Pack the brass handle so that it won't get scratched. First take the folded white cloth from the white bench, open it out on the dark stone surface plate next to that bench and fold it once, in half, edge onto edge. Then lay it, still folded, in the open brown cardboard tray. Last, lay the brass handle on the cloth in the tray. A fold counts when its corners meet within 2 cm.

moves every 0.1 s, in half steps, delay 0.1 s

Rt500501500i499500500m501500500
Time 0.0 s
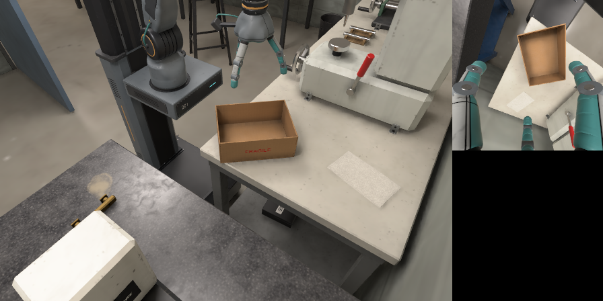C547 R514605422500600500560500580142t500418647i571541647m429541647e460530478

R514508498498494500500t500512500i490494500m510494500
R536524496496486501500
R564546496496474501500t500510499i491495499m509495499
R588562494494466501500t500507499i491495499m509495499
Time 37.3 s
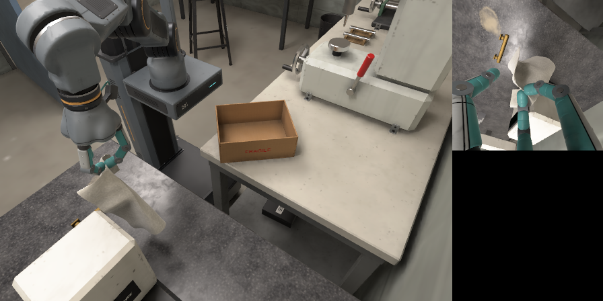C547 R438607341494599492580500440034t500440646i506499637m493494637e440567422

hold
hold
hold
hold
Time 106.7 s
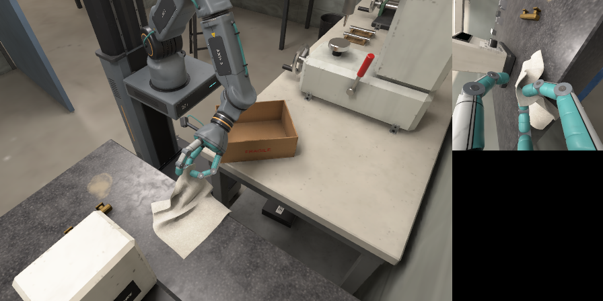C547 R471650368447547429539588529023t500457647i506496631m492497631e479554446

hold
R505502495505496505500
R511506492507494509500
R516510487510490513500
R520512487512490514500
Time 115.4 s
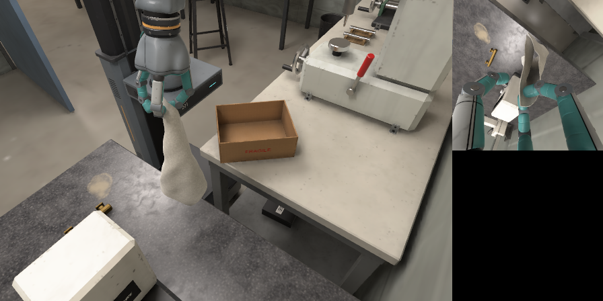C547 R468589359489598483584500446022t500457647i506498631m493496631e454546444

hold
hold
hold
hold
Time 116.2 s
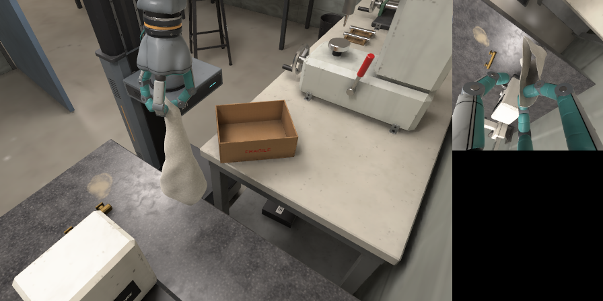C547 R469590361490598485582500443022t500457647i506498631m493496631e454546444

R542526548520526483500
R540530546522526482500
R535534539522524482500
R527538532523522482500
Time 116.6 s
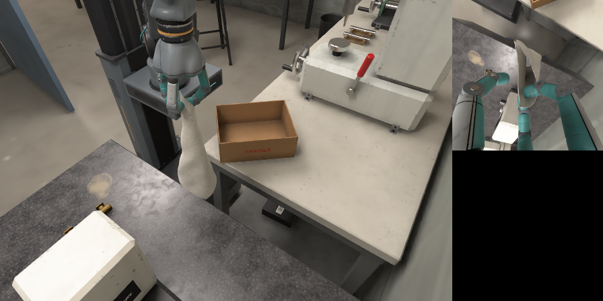C547 R476595369497600496573499432022t500457647i506498631m493496631e455545445

R520544521523518480500
R514550512525516478500
R509554505525514478500
R504556499525512478500
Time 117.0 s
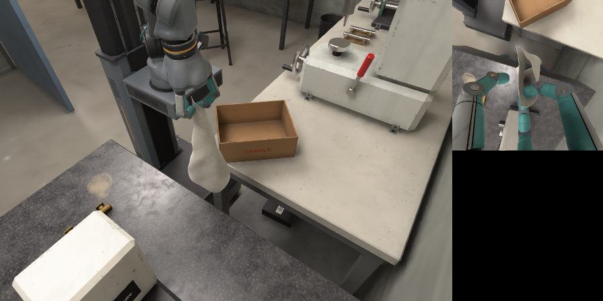C547 R481602373508599509565501424022t500457647i506498631m493496631e454547443

R501556496525510478500
R499556494525510478500
R497556492525510476500
R497556492523510476500
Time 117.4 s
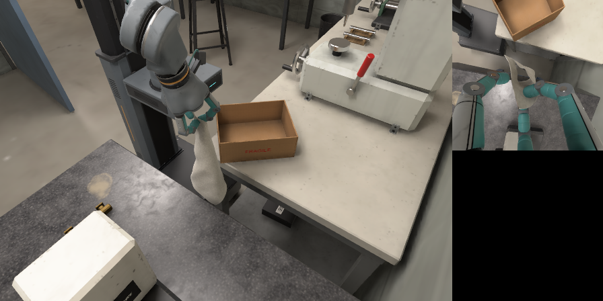C547 R482611373521595522560505420022t500457647i506498631m492496631e451552436

R499552494521508478500
R499546496518506483500
R500530498512504488500
hold
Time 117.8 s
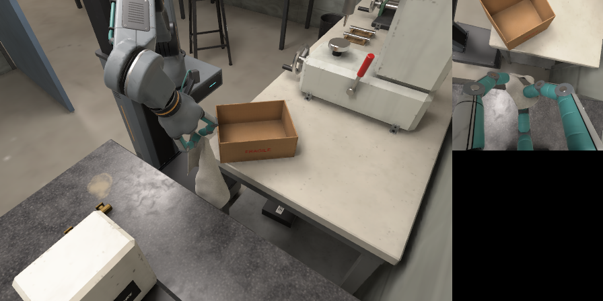C547 R482620372534589532557508418022t500457647i506498631m492496631e448558430

hold
hold
hold
hold
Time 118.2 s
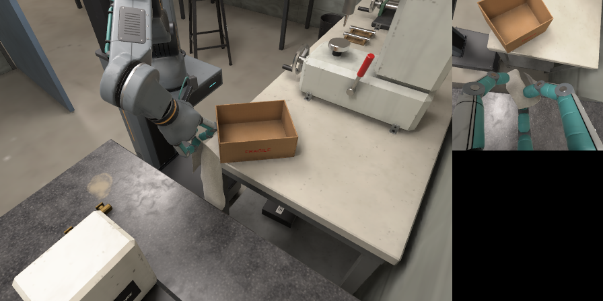C547 R482622372536587534557509418022t500457647i505498631m492496631e448560428

hold
hold
hold
hold
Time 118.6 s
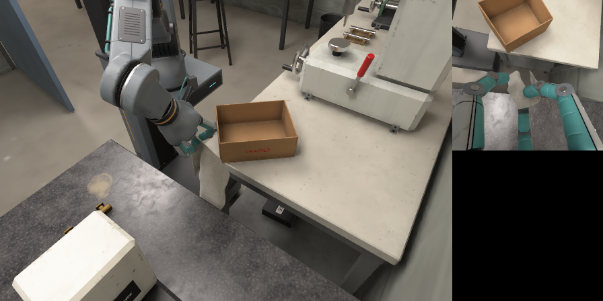C547 R482622372536587534557508418022t500457647i505498631m492496631e448560428

hold
hold
hold
hold
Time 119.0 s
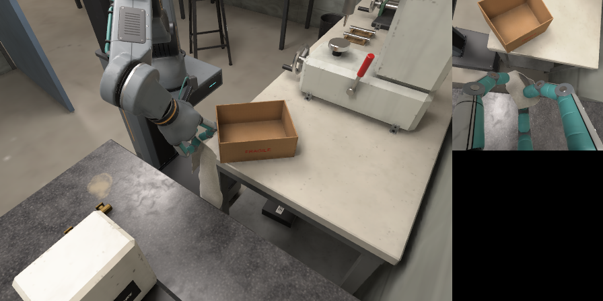C547 R482622372536587534557508418022t500457647i505498631m492496631e448560428

hold
hold
hold
hold
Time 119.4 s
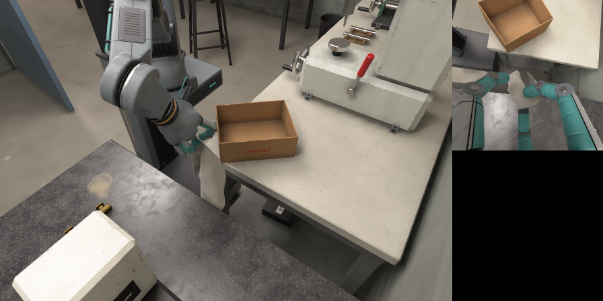C547 R482622372536587534557508418022t500457647i505498631m492496631e448560428

hold
hold
hold
hold
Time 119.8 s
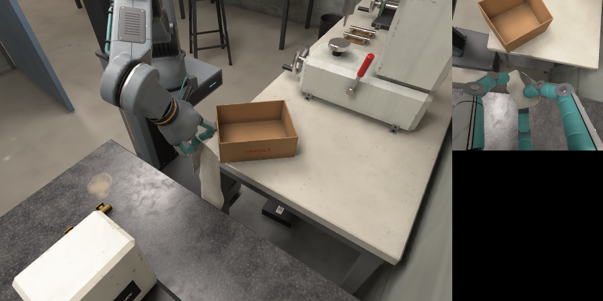C547 R482622372536587534557508418022t500457647i505498631m492496631e448560428

hold
hold
hold
hold
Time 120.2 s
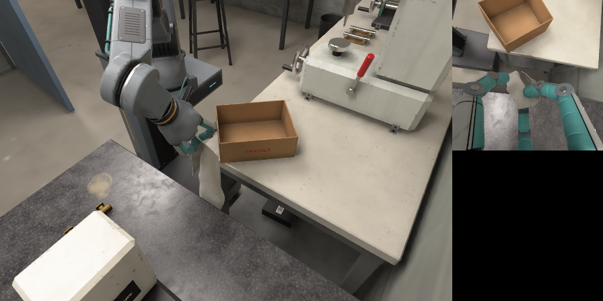C547 R482622372536587534557508418022t500457647i505498631m492496631e448560428

hold
hold
hold
hold
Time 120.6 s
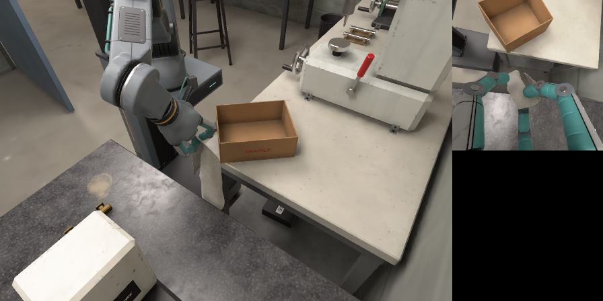C547 R482622372536587534557508418022t500457647i505498631m492496631e448560428

hold
hold
hold
hold
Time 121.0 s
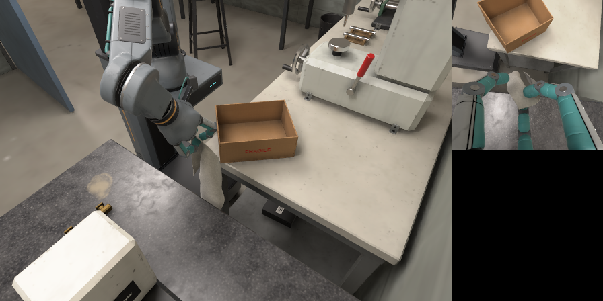C547 R482622372536587534557508418022t500457647i505498631m492496631e448560428

hold
hold
R498502498
R490514489498500500500
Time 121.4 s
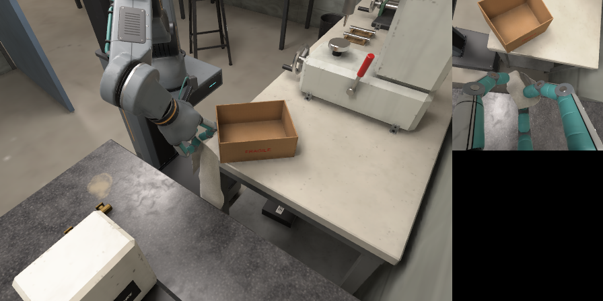C547 R482622372536587534557508418022t500457647i505498631m492496631e448560428

R480530479496498503500
R473542470
R470550466495498505500
R466552463493498505500
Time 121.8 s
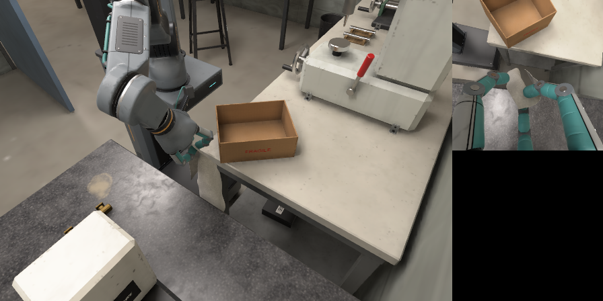C547 R479627368535588533557508418022t500457647i505498631m492496631e447562426

R466550463491498506500
R464548463491498507500
R464546463489498508500
R462544464489498510500
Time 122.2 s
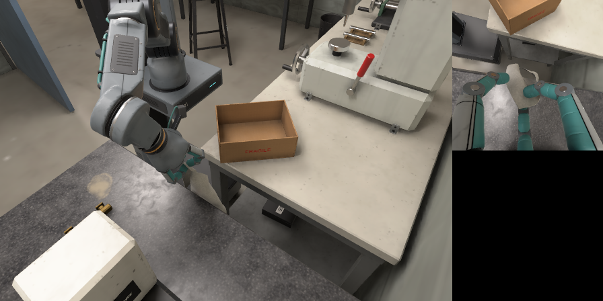C547 R473636362532590530558507419022t500457647i505498631m492496631e445568421

R460542464488500512500
R458540464486500512500
R458538464486500512500
R458536464486500512500
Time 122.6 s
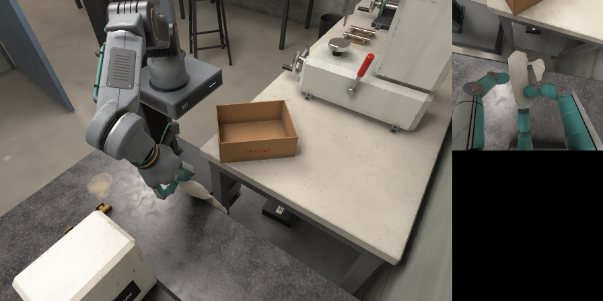C547 R466643356526594524558505419022t500457647i505498631m492496631e444572419

R458536466486500514500
R460534468486500514500
R465530471486500512500
R477520479
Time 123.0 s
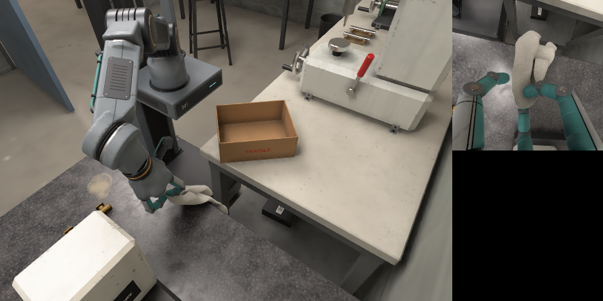C547 R459649350519597517558503419022t500457647i506498631m492496631e443575417

R486510490
hold
hold
hold
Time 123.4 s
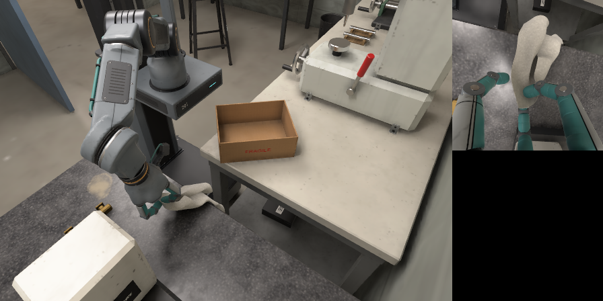C547 R457652347517598514558501418022t500457647i506498631m492496631e442576416

hold
hold
R510480515501496508500
R519462527504492514500
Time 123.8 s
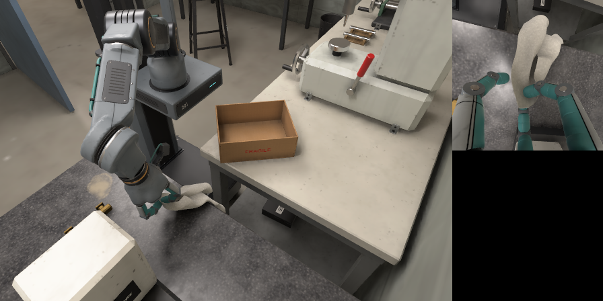C547 R457652347516598514558502418022t500457647i506498631m492496631e442576416

R529446540507488519500
R529440544507486521500
R530440546510486523500
R530440548510486523500
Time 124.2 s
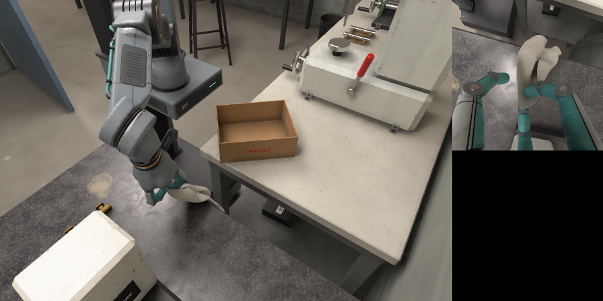C547 R461643353505598517563510423022t500457647i506498631m493496631e447572419

R530444548510486525500
R528446548512486524500
R526452547512488524500
R523454545514488522500
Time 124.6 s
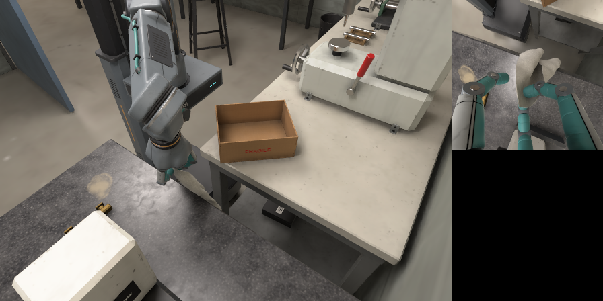C547 R465635361491597523566523429022t500457647i506498631m493496631e453567423

R521460543514488524500
R519464544516490524500
R519466544516490524500
R517466544516492524500
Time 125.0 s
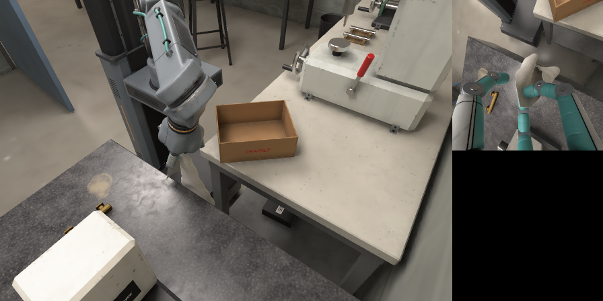C547 R468628368476593529567537435022t500457647i506498631m493496631e459566425

R517468544516490522500
R517468544516490524500
R517468544516490524500
R517468542516492524500
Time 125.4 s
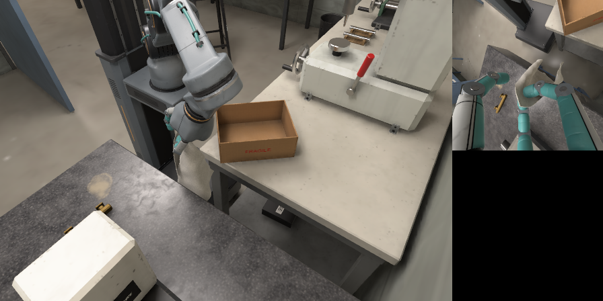C547 R470622375463586535564551443022t500457647i506498631m493496630e465567427

R514472540516492522500
R512476537513492518500
R508484525
R504490514505498507500
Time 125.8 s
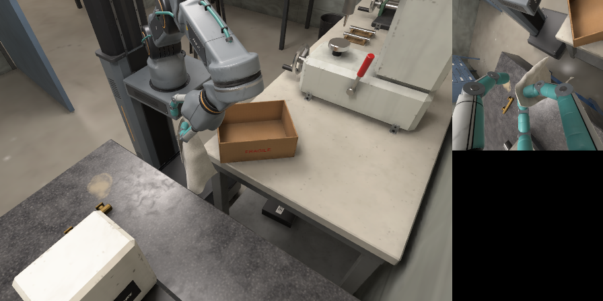C547 R472618382452578539560562450022t500457647i506498631m493496630e470568428

hold
hold
hold
hold
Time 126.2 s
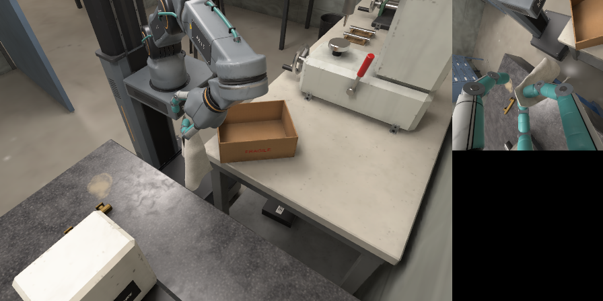C547 R473617382450576540559565451022t500457647i506498631m493496630e471568429

R498498502
hold
hold
R494516487497500496500
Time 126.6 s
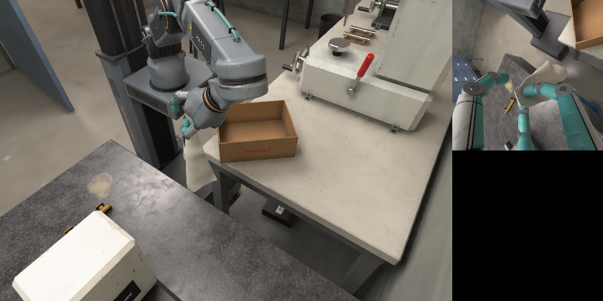C547 R473617383450576541559565451022t500457647i506498631m493496630e471568429

R487534470497502492500
R483550456496504488500
R480556449494504487500
R479558447494504487500
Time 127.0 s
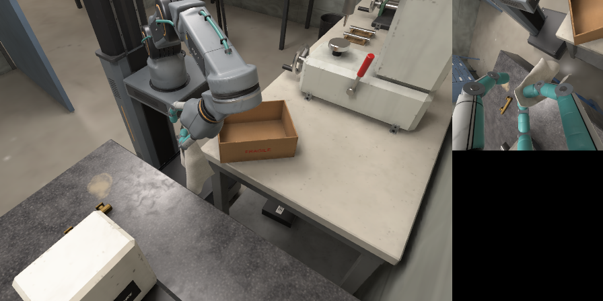C547 R471623378453579540561562450022t500457647i506498631m493496630e470571426

R477558447492504485500
R475558447492504485500
R472554448492504485500i487498491
R469552446490506485500
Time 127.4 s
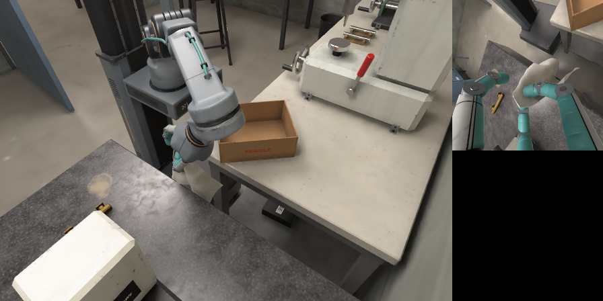C547 R468633369461584538564555446022t500457647i506498631m493496630e467579420

R467548446490506485500
R464546449490506485500
R462544449489506483500
R460544450489506483500
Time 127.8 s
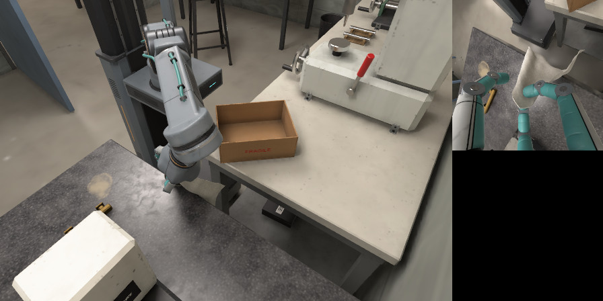C547 R462642360469588535566546441022t500457647i506498631m493496630e462587415

R460542450487506484500
R462540451488506486500
R465536457490506487500
R475524472
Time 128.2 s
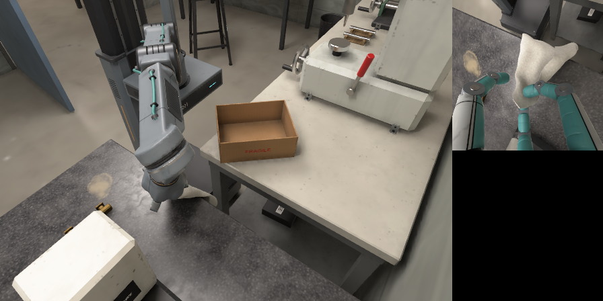C547 R456649352478593530568537436022t500457647i506498631m493496630e456594411

hold
R495502497498502498500
hold
hold
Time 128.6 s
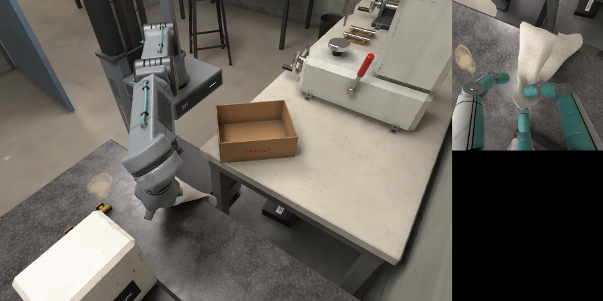C547 R454651349481594529568534435022t500457647i506498631m493496630e453602408

hold
hold
hold
hold
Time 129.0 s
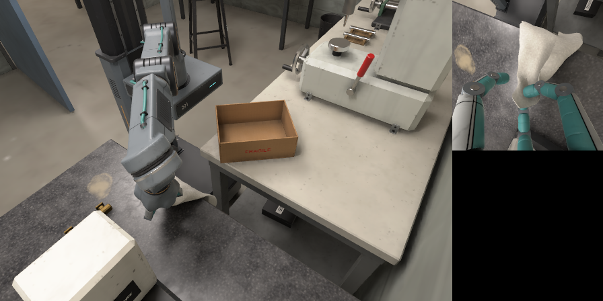C547 R454651349481594529567534434022t500457647i506498631m493496630e453601408

hold
hold
hold
hold
R484504490495502495500e484486501
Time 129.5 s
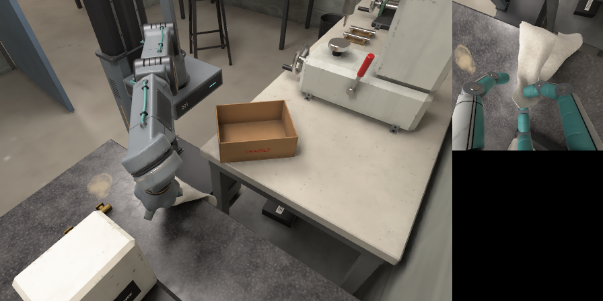C547 R454651349481594529567534434022t500457647i506498631m493496630e453601408

R467512481490506489500e468472501
R451516473485510484500
R447520470485510482500
R444520468483512482500
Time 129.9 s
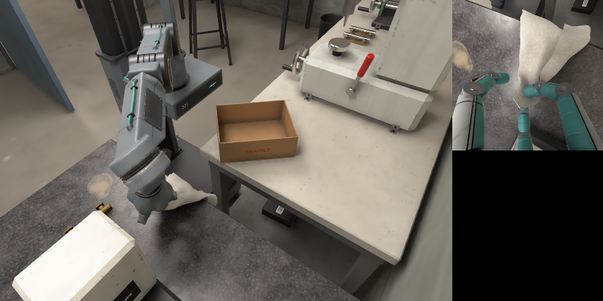C547 R450653347486596526567528432022t500457647i506498631m493496630e449598408

R444522468483512482500
R443518473483512484500
R444518477486512486500
R446518480486514488500
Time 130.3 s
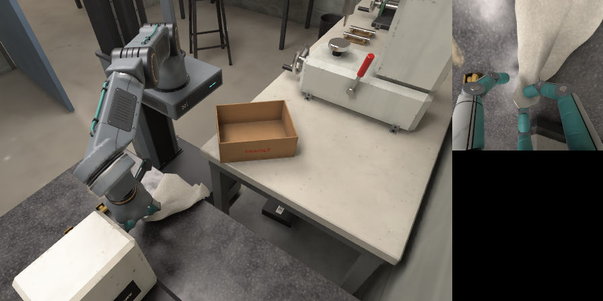C547 R441657341497598518565515425022t500457647i506498631m493496630e440594409

R447518484486514488500
R447516488486516490500
R450514490489516492500
R452514491489516492500
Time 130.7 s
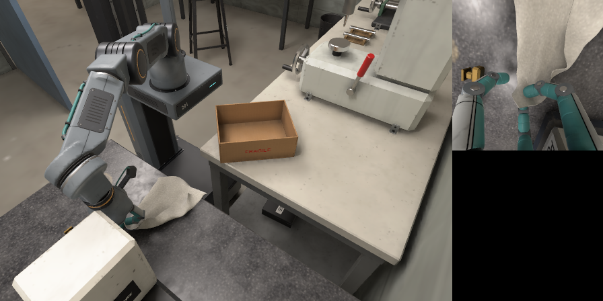C547 R433661338505599510559505420022t500457647i506498631m493496630e433591410

R458512492491514493500
R469508497493510495500
hold
hold
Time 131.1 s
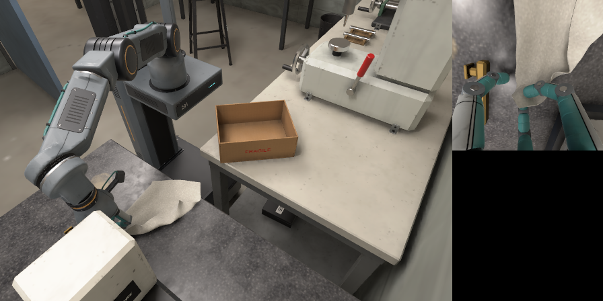C547 R426663336510599505553499415022t500457647i506498631m493496630e428589411

hold
hold
hold
hold
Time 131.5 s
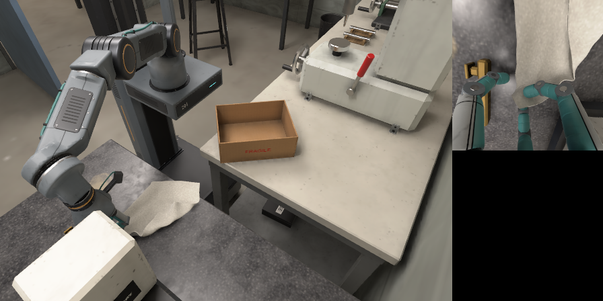C547 R425663336510599504552498414022t500457647i506498631m493496630e427589411

hold
hold
hold
Ri502506506m500509506
Ri510511509m491513509
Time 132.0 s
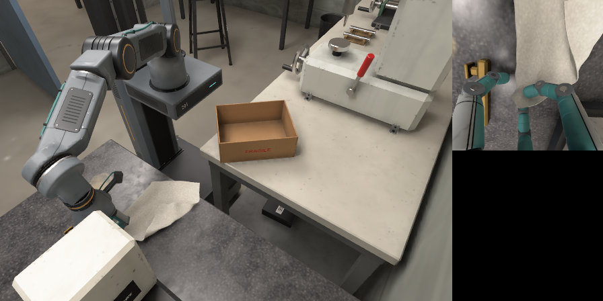C547 R425663336510599504552498414022t500457647i506498631m493496631e427589411

Ri511510508m490513508
Ri513509507m488510507
Ri512507506m489507506
Ri509506505m491505505
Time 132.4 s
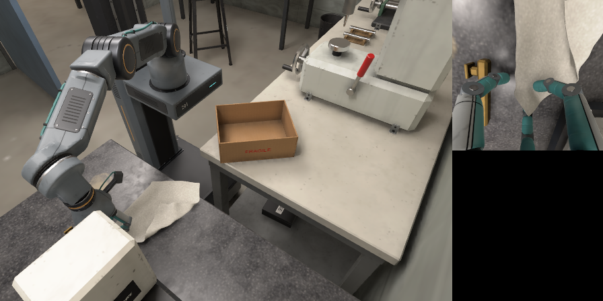C547 R425663336510599504552498414041t500458647i519511642m481511641e427589411

Ri507504504m493504504
hold
hold
R491486495
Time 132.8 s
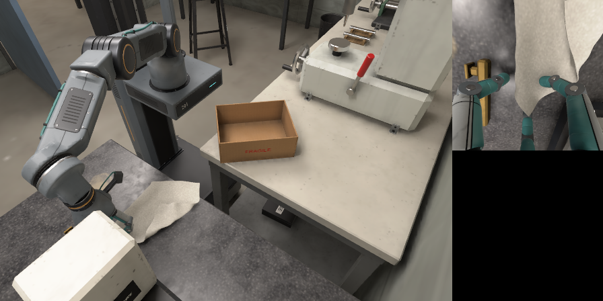C547 R425663336510599504552498414054t500457647i527516647m473515646e427589411

R484472490498500502500
R487448494497498507500
R498426502496496511500
R519412519492494515500
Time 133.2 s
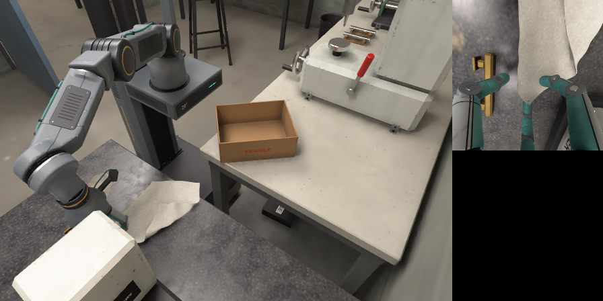C547 R423659335508600503552498415054t500457647i527516647m473515646e426590411

R540412534491492518500
R563432555488492516500
R584454570488490514500
R596474582488490514500
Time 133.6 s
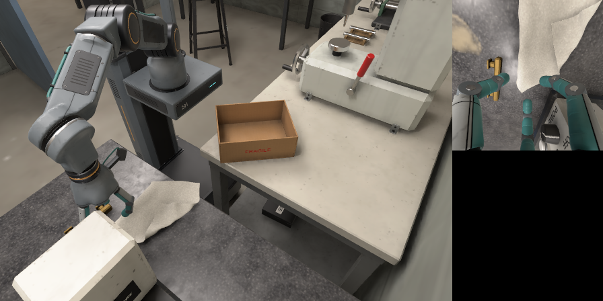C547 R429646340499600498556499417054t500457647i527516647m473515646e432574418

R603484587488490512500
R603490589488490512500
R603492589490490512500
R605494589490490512500
